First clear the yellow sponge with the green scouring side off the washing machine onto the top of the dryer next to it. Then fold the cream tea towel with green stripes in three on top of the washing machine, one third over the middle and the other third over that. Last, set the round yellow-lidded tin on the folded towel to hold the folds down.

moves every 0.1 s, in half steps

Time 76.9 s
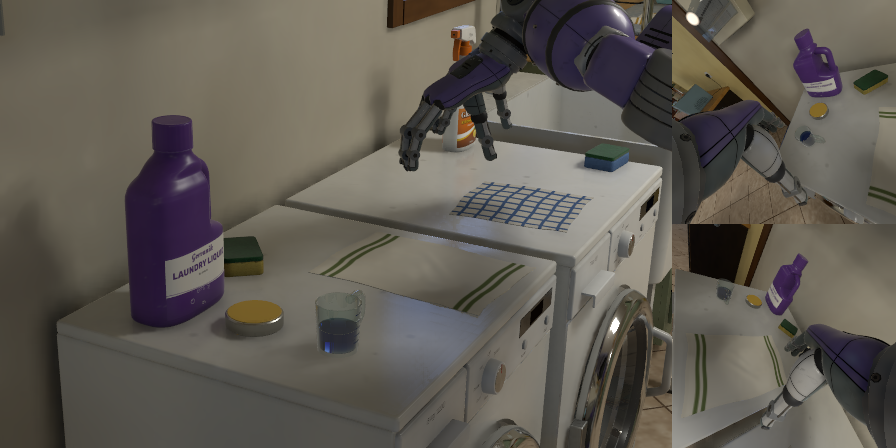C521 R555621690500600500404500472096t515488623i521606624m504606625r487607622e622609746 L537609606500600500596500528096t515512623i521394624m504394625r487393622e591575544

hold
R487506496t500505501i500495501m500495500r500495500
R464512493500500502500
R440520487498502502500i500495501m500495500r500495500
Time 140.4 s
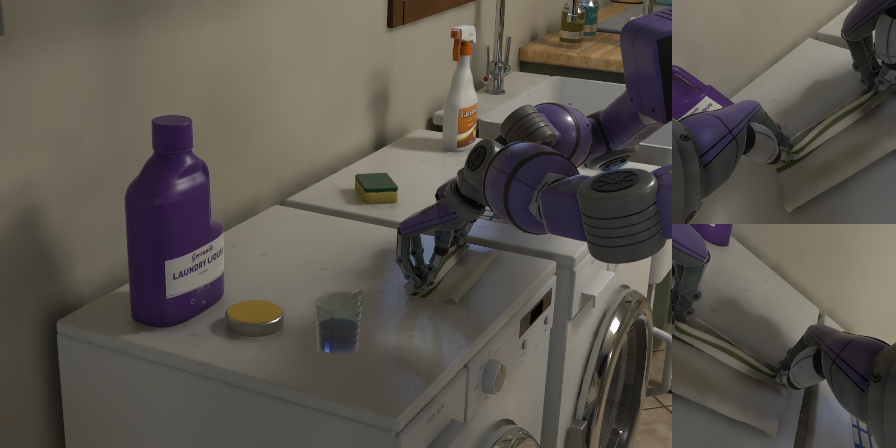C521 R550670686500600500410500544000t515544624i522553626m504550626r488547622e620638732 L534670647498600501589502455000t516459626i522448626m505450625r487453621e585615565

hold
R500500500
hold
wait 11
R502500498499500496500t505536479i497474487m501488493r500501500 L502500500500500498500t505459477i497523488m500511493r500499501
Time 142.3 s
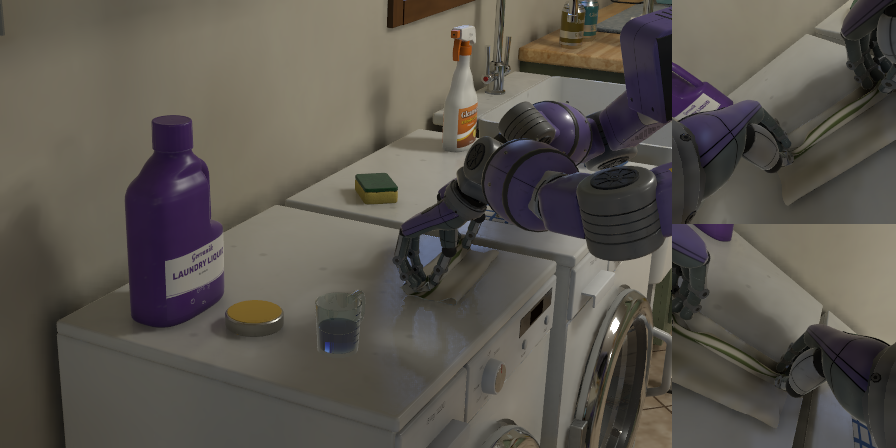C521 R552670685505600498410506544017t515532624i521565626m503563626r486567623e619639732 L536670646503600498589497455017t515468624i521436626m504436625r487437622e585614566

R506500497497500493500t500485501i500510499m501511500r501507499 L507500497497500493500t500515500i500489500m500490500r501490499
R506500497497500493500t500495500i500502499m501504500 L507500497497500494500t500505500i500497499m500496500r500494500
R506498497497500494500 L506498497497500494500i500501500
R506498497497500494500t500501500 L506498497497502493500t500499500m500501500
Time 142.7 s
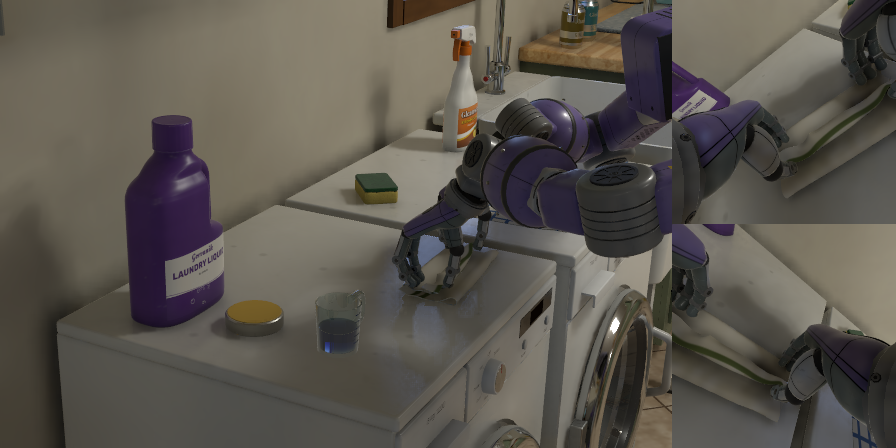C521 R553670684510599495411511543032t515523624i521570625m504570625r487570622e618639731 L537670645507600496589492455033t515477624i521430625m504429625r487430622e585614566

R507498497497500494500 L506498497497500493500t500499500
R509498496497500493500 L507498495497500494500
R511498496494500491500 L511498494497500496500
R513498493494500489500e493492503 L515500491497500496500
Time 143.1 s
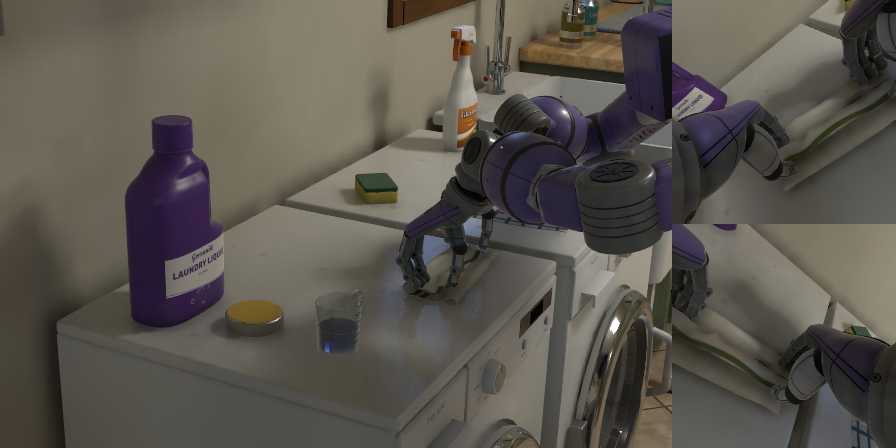C521 R556669683516598492411518543032t515524624i521570625m504570625r487570622e618639731 L540669644511599494588488455031t515476624i521430626m504430625r487430622e585613566

R517498493493500487500e489484506 L520500490497500496500
R518498490493500485500e489484508 L522500490499500496500
R520498490493500485500e491486508 L524500489499500496500
R522498490493500485500e491486508 L524502489
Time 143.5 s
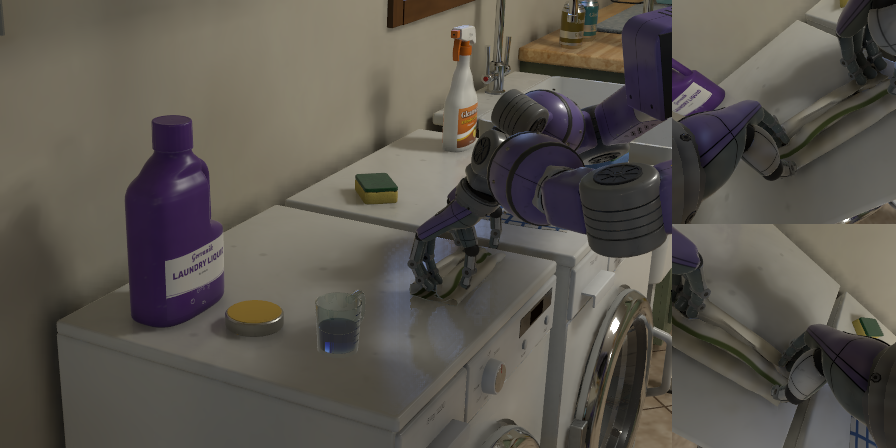C521 R560669681525596488414528542031t515524624i521570625m504570625r487570622e616636732 L544669642513599493588485455031t515476624i521430626m504430625r487430622e585612563

R520498490493500485500e491486508 L524500489497500496500
R519498492493500487500e493484507 L524498489
R521498492493500487500e493484507 L522498490
R520498490493500487500e495486507 L522500490500500498500
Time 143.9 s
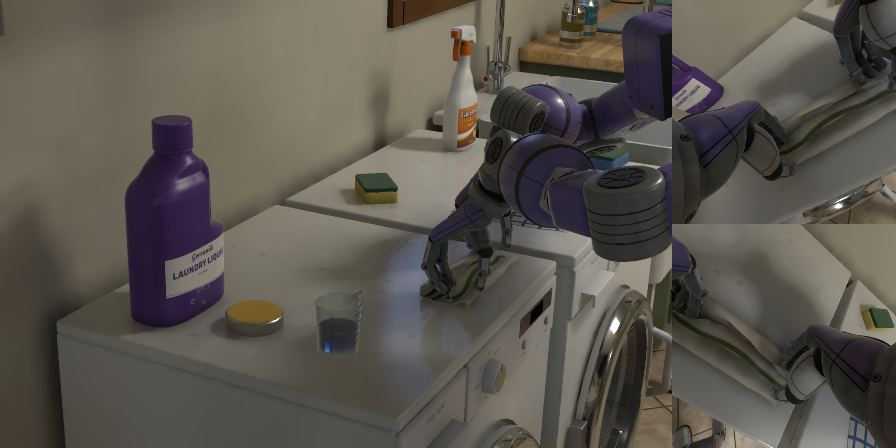C521 R565668679535592483417538540031t515524624i521570625m504570625r487570622e615633734 L549669640514599492588484455031t515476624i521430626m504430625r487430622e586613560

R518496490493500487500e493484507 L522500490
R517492493493500487500e491482508 L520494490
R517486493493500487500e490478510 L518488490
R511476496496500491500e484468513 L513476493
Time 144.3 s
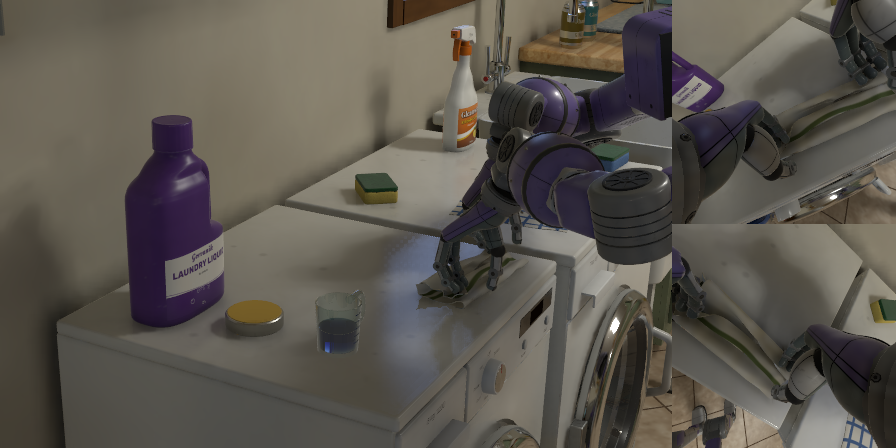C521 R569666677542588479421547539031t515524624i521570625m504570625r487570622e613630736 L553667638515599492588483455031t515476624i521430626m504430625r487430622e587612557

R502466500e479454516 L506468499502500502500
R494456503e477442519 L496458503503500507500
R489452504e477440517 L491454504504500511500
R491468504e486460511 L493468503503500507500
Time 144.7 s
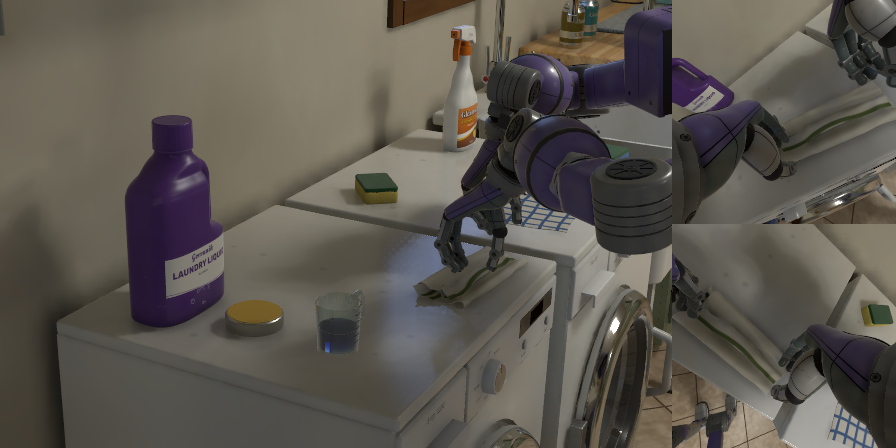C521 R567657678543588479421548539031t515524624i521570625m504570625r487570622e609619739 L552659638509599495589489455031t515476624i521430626m504430625r487430622e586608555

Re495484505
hold
hold
R500498500 L500498500
R500488500e500484502 L498488498500500502500e502482500
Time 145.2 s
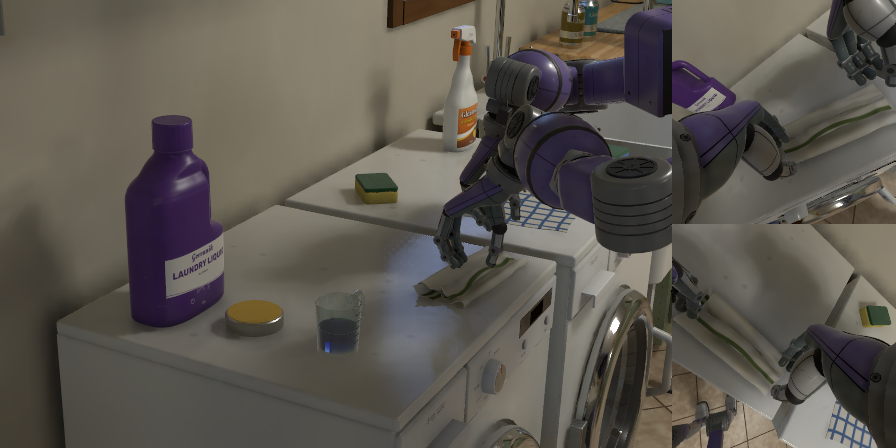C521 R567657678543588479421548538031t515524624i521570625m504570625r487570622e608617740 L552658638509599495589489455031t515476624i521430626m504430625r487430622e586608555

R498470498498500502500e501460504 L498470498e504452499
R498452498e501440506 L498450498e506428501
R500442500e499432504 L500440500500500502500e509420504
R500438500e501430504 L500438500e511420506
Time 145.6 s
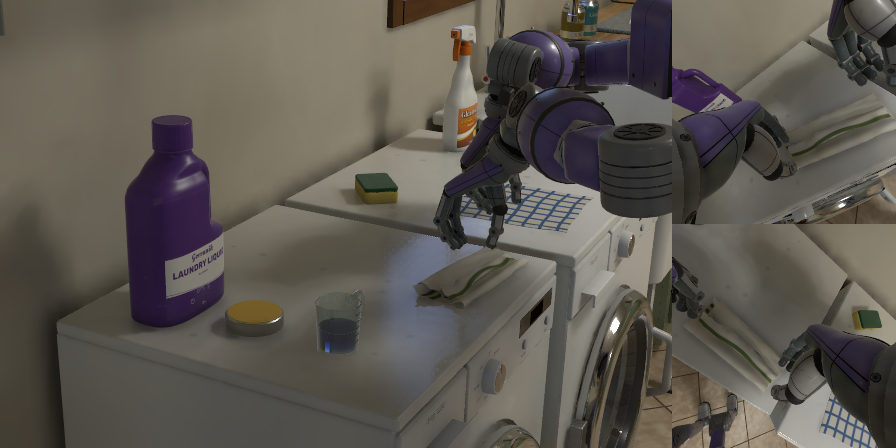C521 R567648677542588478421548538031t515524624i521570625m504570625r487570622e608606741 L552649638508600495589491455031t515476624i521430626m504430625r487430622e587595555

R500446500e502438502 L500446500e514426508
R500458500500500500500e506450499 L502458500e516434507
R500468500e507462497 L502470502500500498500e518444509
R502484502502500498500e507476495 Le518458511
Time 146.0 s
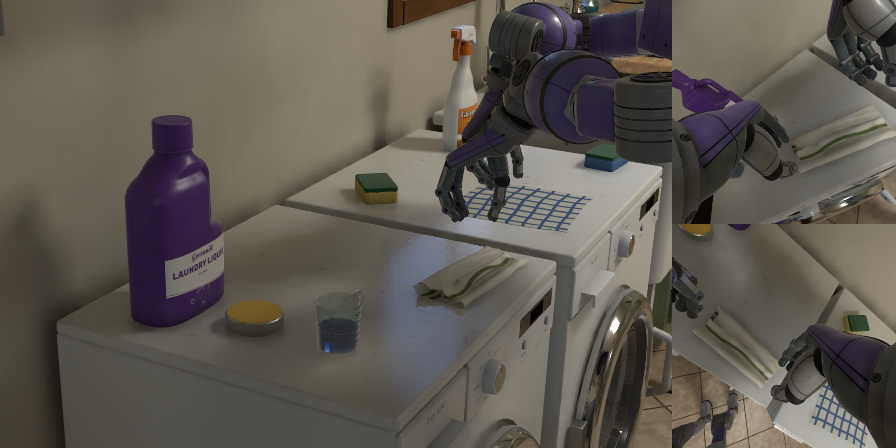C521 R567638677542588478421548538031t515524624i521570625m504570625r487570622e608595741 L552639638508600495589491455031t515476624i521430626m504430625r487430622e590581557

R502500502e503490495 L502502500502500498500
L502506500502500498500
hold
hold
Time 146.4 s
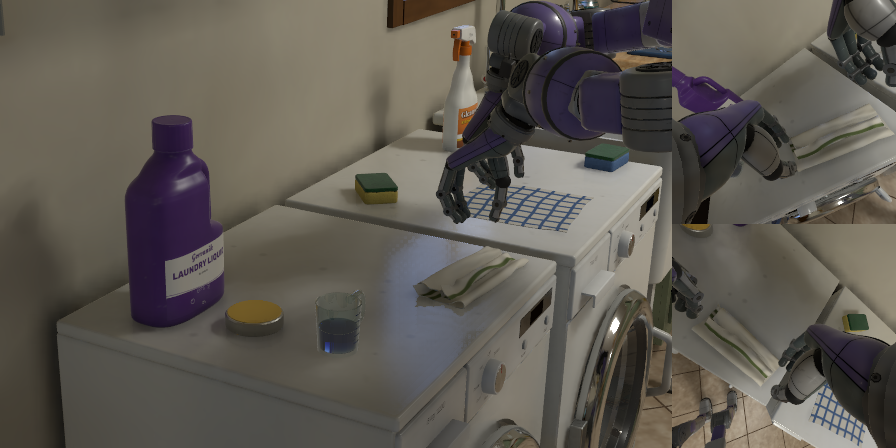C521 R567638678543588479421548538031t515524624i521570625m504570625r487570622e609594740 L552640638509599496589490455031t515476624i521430626m504430625r487430622e592579557

hold
R496520499504504509500t500504500i500495500m500495500r500495500 L491520506502504502500t500496500i500506500m500505500r500505500
R493540497508506519500 L482540512503508504500
R493552497511506524500t500504500i500495500m500495500r500494500 L478552514505508503500t500496500i500506500m500505500r500506500
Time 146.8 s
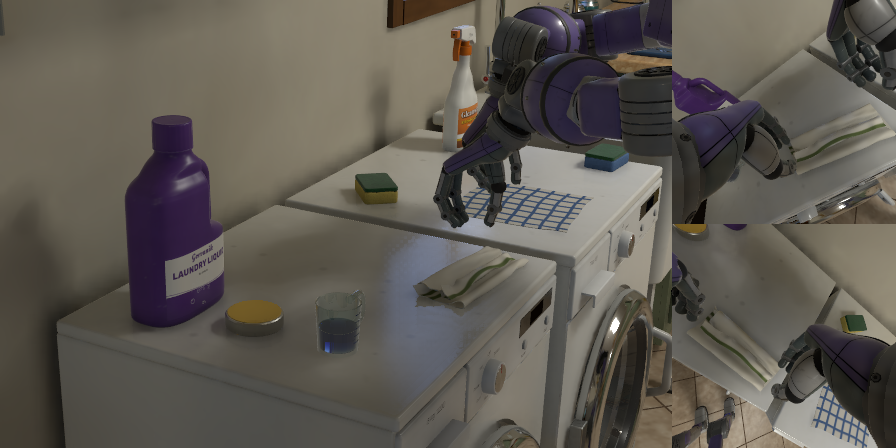C521 R566642677538591481419542541025t515526624i521566625m504566626r487566622e610595740 L551644640508600496587491452024t515474624i521435626m504434625r487434622e592582558

R494552499511506526500t500504500i500495500m500496500r500496500 L476550515505508503500t500496500m500504500r500504500
R493554497512508528500t500504500 L478552514507508503500i500502500
R493552497511508526500t499500500i500499500m500499500 L479550516507510505500t500497500
R493552497511508526500t500509498i500495499m500496499 L478550514505510505500t500493498i500505498m500502499
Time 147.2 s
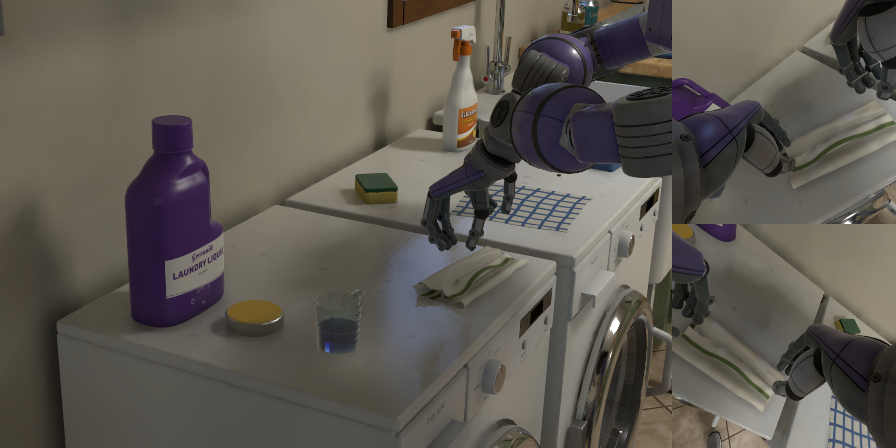C521 R564653677519597487415523548017t515530624i521562625m504563626r487563622e612602739 L546654643506600500584495447017t515470624i521438626m504438625r487438622e592589562

R493554497511506526500t500501500i500499500m500499500 L478550514505508503500t500499500i500501500m500501500
R493554497511506526500t501506499i500496499m500498499 L478550514505508503500t500496499i500503499m500501500
R495550497511506524500t500497501i500502500m500501500 L480546514505508503500t501490497i500506498m500503499
R497530496505504517500 L487528509505506503500t500501501i500498500m500499500
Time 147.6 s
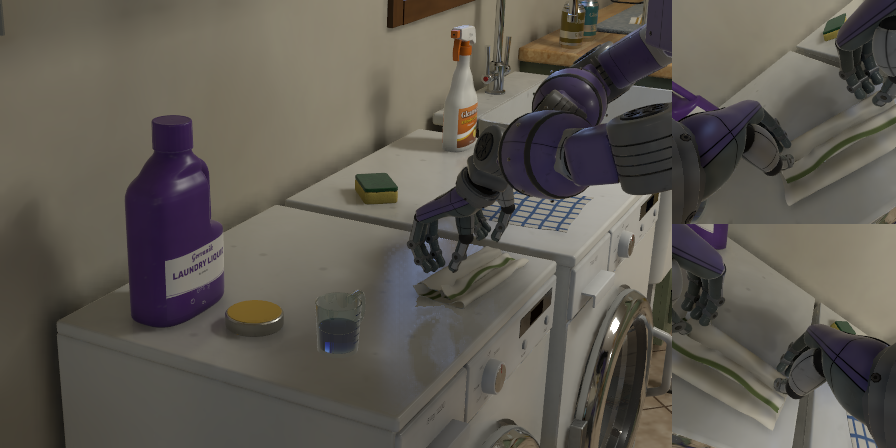C521 R562664677501600494415504553010t516535624i521559625m504561625r487562622e616611735 L542665646504600502581498441008t516464623i521443624m504440625r487438622e593595566

R500512498i500503501 L494510503
L500500500
hold
hold
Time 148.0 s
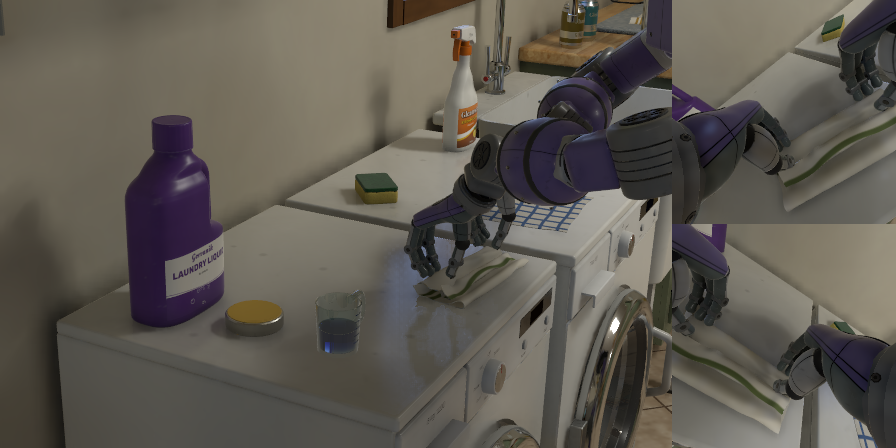C521 R562666677498600494415501553015t515532624i521562626m504561625r487562622e617613734 L541666646503600504580499440014t515468624i521438625m504438625r487438622e593596567

hold
R498498500
hold
R498498502
R500498502
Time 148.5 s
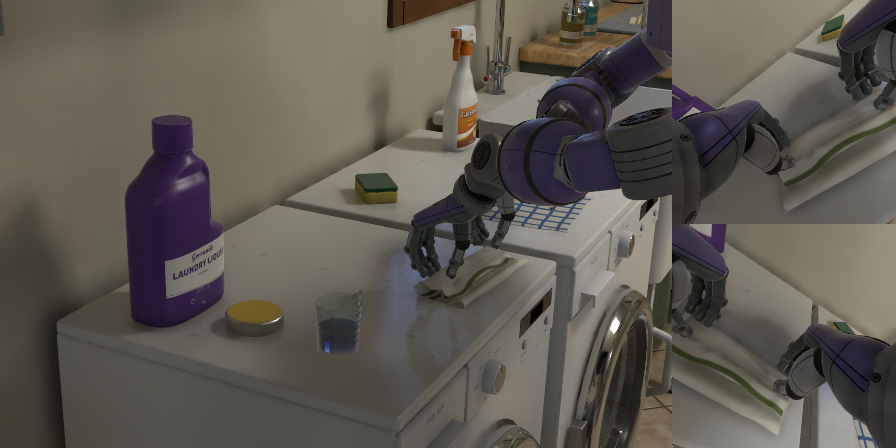C521 R562666677498600494415501553015t515532624i521562626m504561625r487562622e617613735 L541666646503600504580499440014t515468624i521438625m504438625r487438622e593596567

hold
hold
R502510498 L500510500
R502520498 L502520498
R502526500 L502526500
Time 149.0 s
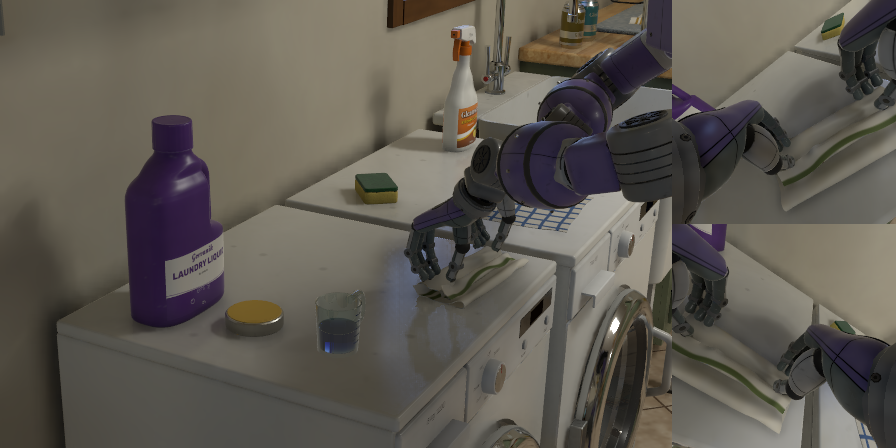C521 R562668677498600495416501554015t515532624i521562626m504561625r487562622e618613734 L541668646504600504580499440014t515468624i521438625m504438625r487438622e594597567

R502522500 L500520500
R502518500 L500518500
R500514500 L500516500e507518503
R500510500 L500510500
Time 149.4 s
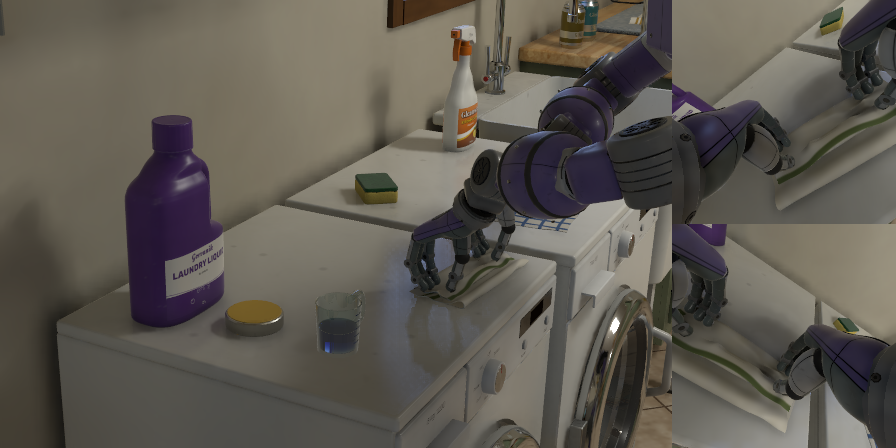C521 R562671677498600495415501553015t515532624i521562626m504561625r487562622e619615734 L541672646503600504580499440014t515468624i521438625m504438625r487438622e594600568

hold
Rm499502501 Lt500501500
hold
Rt500497500i500503500m499505501r500503500 Lt500504500i500497501m500497501r500497500
R502500498t500492500i500509500m500512501r500508500 L502502498t500511500i500491501m500490501r500491500
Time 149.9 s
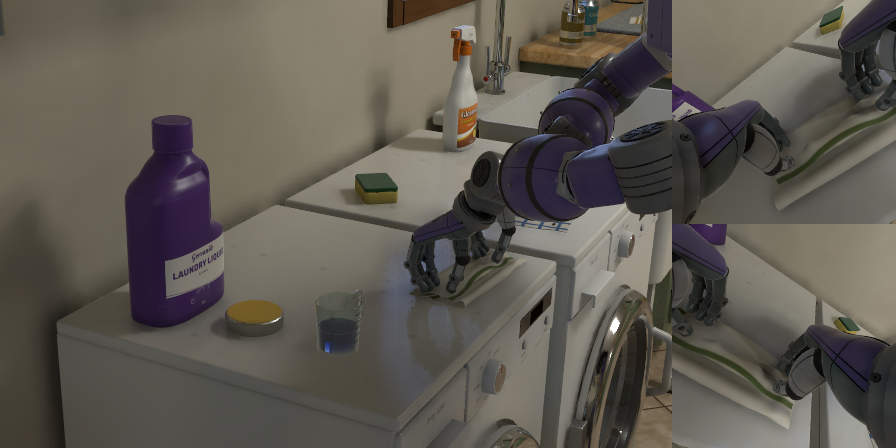C521 R562672677498600494415501553018t515530624i521564626m504563625r487564622e619615733 L541672646503600504580499440017t515469624i521437625m504437625r487436622e595601568

R504502497t500487500i500516499m500520500r500511500 L506504497t500518499i500486500m500482500r500489500
R504502497t500483500i500522498m500525499r500512500 L505504495t500525499i500480499m501476499r501488500
R506502497t500483500i499524497m501526498r500513500 L505504495t500527498i500477498m501473498r500486500
R505500495i499519498m501521498r500513500 L505502495t500517499i500480498m501478498r500487500
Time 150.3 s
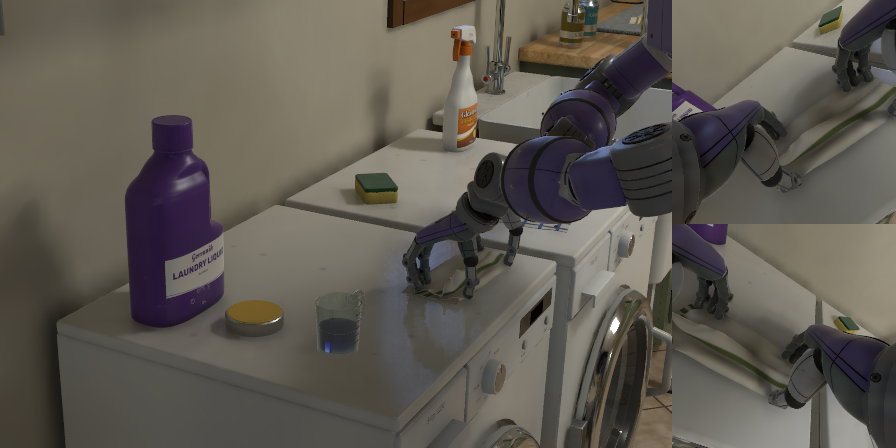C521 R563672676498600495416501553064t515511624i521590623m504591624r487580622e619616733 L542673645503600504580500440071t515497623i521413624m505410624r488419622e595601567

R505500495i500503501 L506502497t500503500i500487499m500486499
R506500497i501494502m500505500 L506502497t500489502i500507501m499503502r500501500
R506500497i501491502m500495502 L506500497t501474500i500521501m499514502r500505500
R506500497i500495501m499489502 L505500495t500496501i500507501m500507502r500499500
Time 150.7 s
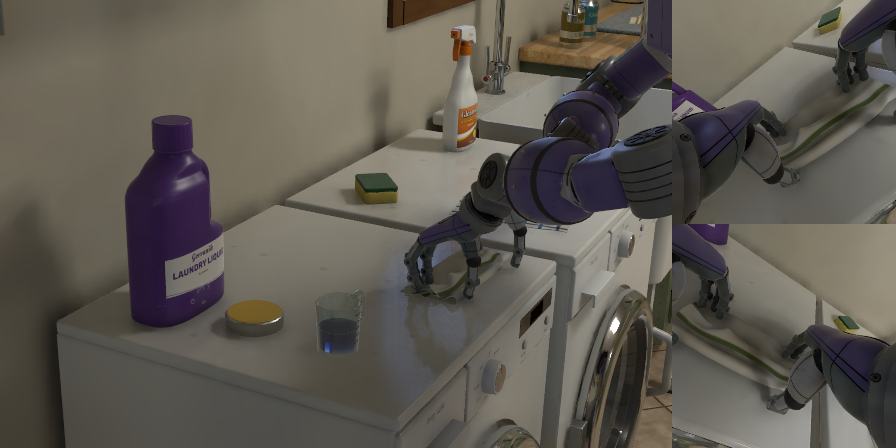C521 R565672675498600494415501553069t515507624i521587625m505596624r487586622e620616733 L543672645503600504580500440053t516483624i521420625m504411625r487418622e595601565

R506500497m499488502 L505502495m500505501
R506502497m500490501 L505504495t500492499i500506500m500504500r500501500
R506502497m500493501 L507504495t501475496i500517499m500508500r500507500
R505502495 L507504495t501479497i500514499m500506500
